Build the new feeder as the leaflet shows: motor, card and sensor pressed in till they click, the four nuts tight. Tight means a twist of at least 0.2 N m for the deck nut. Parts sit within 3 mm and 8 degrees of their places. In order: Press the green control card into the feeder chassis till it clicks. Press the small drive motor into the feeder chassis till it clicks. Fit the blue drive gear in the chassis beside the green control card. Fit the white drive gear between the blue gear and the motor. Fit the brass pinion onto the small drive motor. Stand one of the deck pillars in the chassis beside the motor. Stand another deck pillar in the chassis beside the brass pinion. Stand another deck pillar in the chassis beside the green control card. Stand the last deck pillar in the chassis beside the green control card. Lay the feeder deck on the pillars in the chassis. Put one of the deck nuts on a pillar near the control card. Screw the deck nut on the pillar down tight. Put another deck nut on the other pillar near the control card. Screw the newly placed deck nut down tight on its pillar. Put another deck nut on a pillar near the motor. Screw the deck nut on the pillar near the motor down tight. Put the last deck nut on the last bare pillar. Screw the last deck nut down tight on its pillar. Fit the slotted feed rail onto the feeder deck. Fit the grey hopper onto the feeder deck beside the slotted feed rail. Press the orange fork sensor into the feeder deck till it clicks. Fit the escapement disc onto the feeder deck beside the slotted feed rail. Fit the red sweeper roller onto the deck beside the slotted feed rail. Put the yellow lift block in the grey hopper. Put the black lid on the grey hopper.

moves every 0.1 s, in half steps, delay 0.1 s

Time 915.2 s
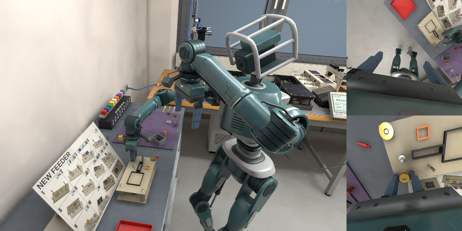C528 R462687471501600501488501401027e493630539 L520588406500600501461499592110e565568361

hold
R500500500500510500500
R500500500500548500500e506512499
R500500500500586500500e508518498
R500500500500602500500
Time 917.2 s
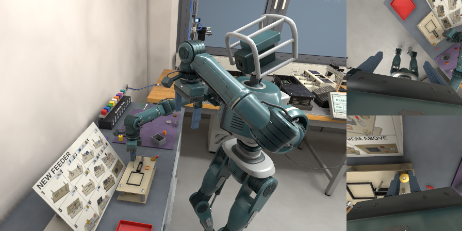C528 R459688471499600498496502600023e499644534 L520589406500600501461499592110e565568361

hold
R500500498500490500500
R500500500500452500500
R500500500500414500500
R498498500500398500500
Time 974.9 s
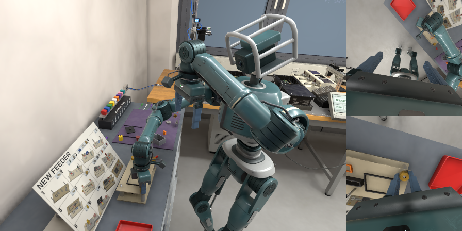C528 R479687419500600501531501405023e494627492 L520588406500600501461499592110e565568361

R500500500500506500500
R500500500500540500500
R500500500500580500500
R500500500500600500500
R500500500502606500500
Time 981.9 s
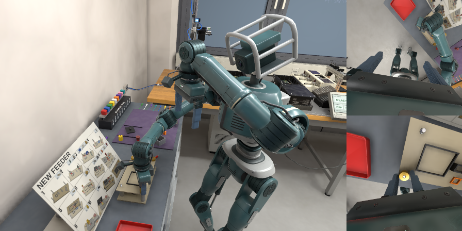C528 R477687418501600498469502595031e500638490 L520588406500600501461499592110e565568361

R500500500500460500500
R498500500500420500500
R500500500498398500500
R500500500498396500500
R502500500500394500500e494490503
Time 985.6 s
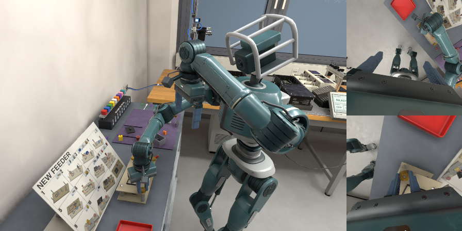C528 R479687418502600500407502463023e496632492 L520588406500600501461499592110e565568361

R500500502502584500500
R500500502502584500500
R500500502502584500500
R500500500500584500500e509516496
R500500500500584500500e511518496
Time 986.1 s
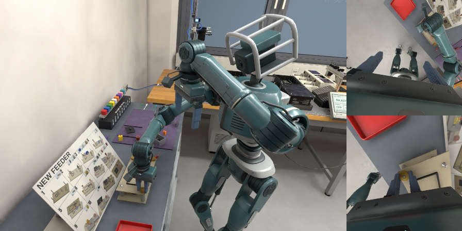C528 R478687417502600499408502540023e498634491 L520589406500600501461499592110e565568361

R500500500500584498500
R500500502502584498500
R500500502502578500500
R500500502500548500500
R500500500500518500500
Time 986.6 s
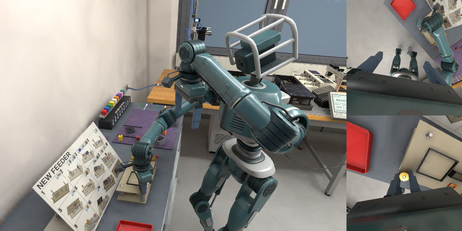C528 R477687418501600498462502592023e500638490 L520589406500600501461499592110e565568361

hold
hold
R500500502500500500514
R500500502500500500508
hold
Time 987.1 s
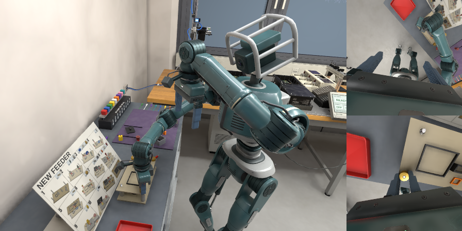C528 R477687418501600498470502595027e500638490 L520589406500600501461499592110e565568361

hold
R500500498500492500500
R502500498500456500500
R502500500500416500500
R500500500500400500500
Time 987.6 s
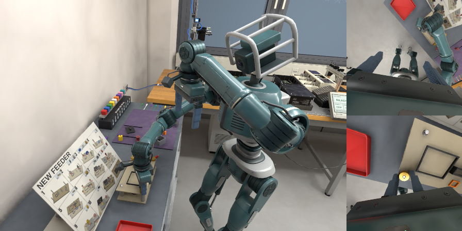C528 R477687418501600498457502590031e500637490 L520588406500600501461499592110e565568361

R500500500498396500500
R500500500498396500500e493492503
R500500500498394500500e494492501
R500498500500394500500e494488501
R498500500500394500500
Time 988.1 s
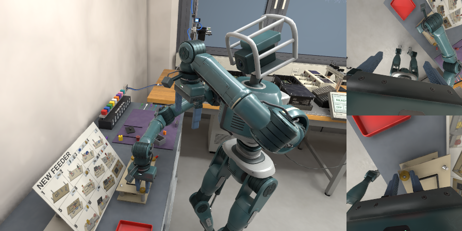C528 R478687418502600499401502516031e498634491 L520588406500600501461499592110e565568361

R500502500500396500500
R500500500498394500500
R500500500498394500500
R500498500498396500500
R500500500500394500500
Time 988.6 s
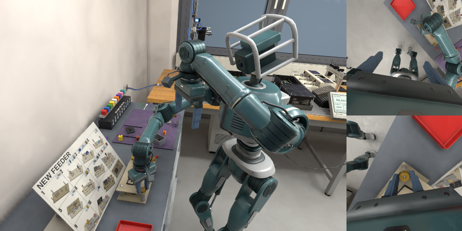C528 R479687418502600500425502434031e496630492 L520588406500600501461499592110e565568361

R500500500500394500500
R500500500500396500500
R500500500500404500500
R500500500500438500500
hold
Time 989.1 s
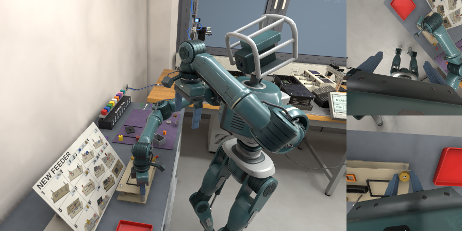C528 R479687419500600501521501402031e494626492 L520588406500600501461499592110e565568361

R500500500
R500500500500500500487
R500500500
hold
hold
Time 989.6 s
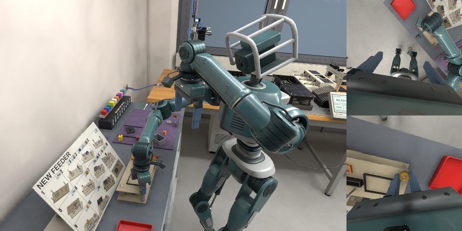C528 R479687419500600501531501405023e494626492 L520588406500600501461499592110e565568361

hold
hold
R500500500500536500500e504512501
R500500500500572500500
R500500500500584500500
R500500500500582500500
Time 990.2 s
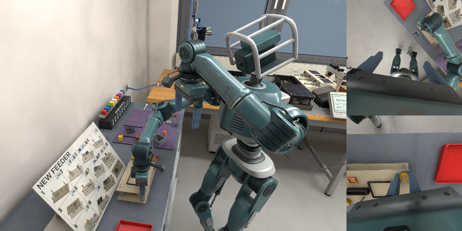C528 R479687419501600501498501400023e495627492 L520588406500600501461499592110e565568361

R500500500500468500500
hold
hold
hold
hold
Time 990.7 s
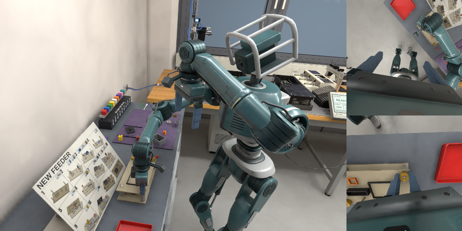C528 R479687419501600501505501400023e495627492 L520588406500600501461499592110e565568361

R500500500500500500490
hold
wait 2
R500500500500504500500
R500500500500510500500
R500500500500514500500
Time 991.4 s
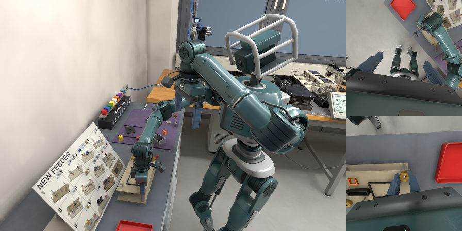C528 R479687419501600501504501400023e495627492 L520588406500600501461499592110e565568361

R500500500500514500500
R500500500500514500500
R500500500500516500500
R500500500500514500500
hold
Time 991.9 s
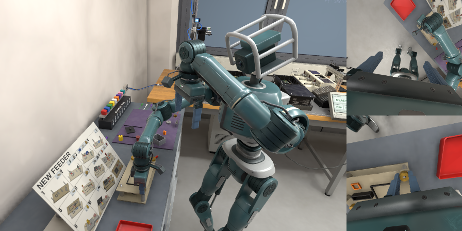C528 R479687419501600501491501400023e495627492 L520588406500600501461499592110e565568361

hold
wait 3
R500500500500508500500
R500500500500512500500
R500500500500514500500
R500500500500514500500
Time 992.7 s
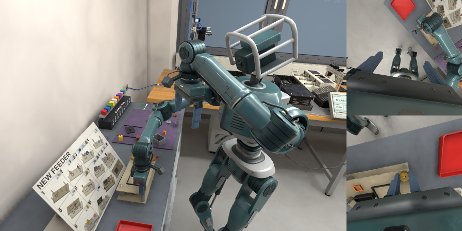C528 R479687419501600501487501401023e495628492 L520588406500600501461499592110e565568361

R500500500500514500500
R500500500500514500500
R500500500500512500500
hold
hold
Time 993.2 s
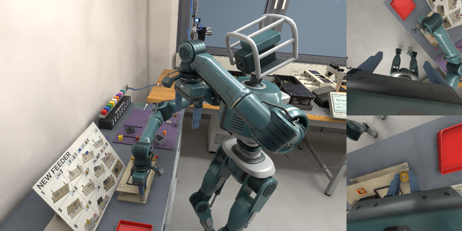C528 R479687419501600501477501403023e495628492 L520588406500600501461499592110e565568361

hold
hold
R500500500500502500514
R500500500500502500510
hold
hold
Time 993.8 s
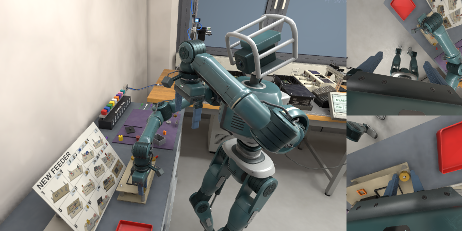C528 R479687419501600501476501403033e495628492 L520588406500600501461499592110e565568361

R500494500
R500484500
R498466502
R499446506
R503444528500508500500
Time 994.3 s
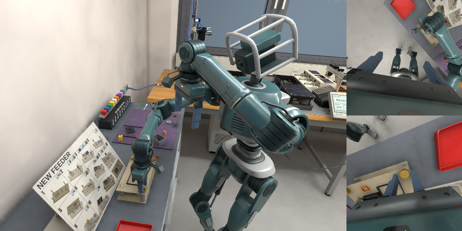C528 R479682419501600501475501403033e494626492 L520588406500600501461499592110e565568361

R506462562500518500500e480502565
R507484586500524500500
R510496594500526498500
R512500595502526498500
R511500598502528500500
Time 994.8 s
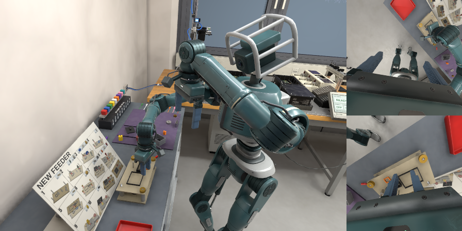C528 R481675438501600500458501409033e490626510 L520588406500600501461499592110e565568361

R509500598502528500500
R509502598502528498500
R509502598502526498500
R511502598500526500500
R509504598500528500500
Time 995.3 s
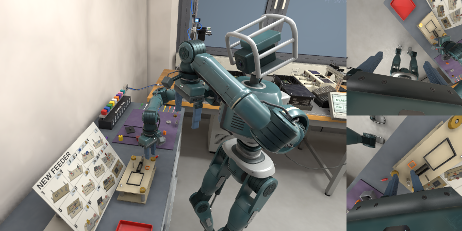C528 R484675464501600501437501423033e491627536 L520589406500600501461499592110e565568361

R509504596502528498500
R509504596502528498500
R507504597502528500500
R506506595500526500500
R506508595500526500500
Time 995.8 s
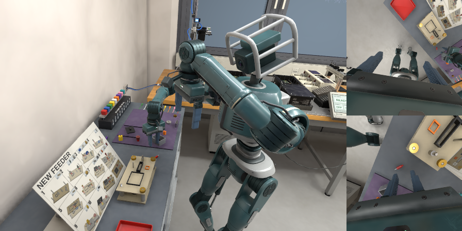C528 R486676490501600501419502442033e501623561 L520588406500600501461499592110e565568361

R505508597502528500500
R505508597502528500500
R506506595500528498500
R507506597500528498500
R506508595500528500500
